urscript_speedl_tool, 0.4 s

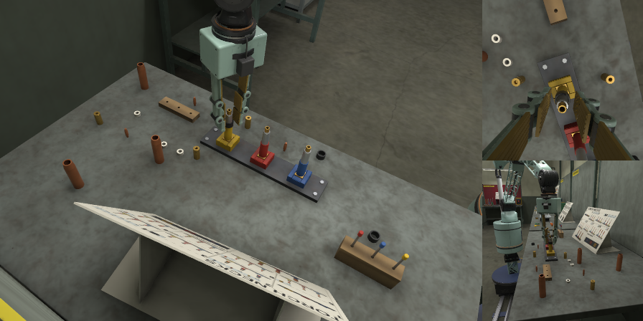R 7 592 642, 0 100 0, 84 0 54, 39. Base. Camera 699, 5 76 65, 100 -6 0

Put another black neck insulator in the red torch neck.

speedl(in_tool([-0.002, 0.000, -0.057, 0.00, 0.00, 0.00]), a=5)
rq_move(198)
set_base([0.000, 0.000, 0.000])
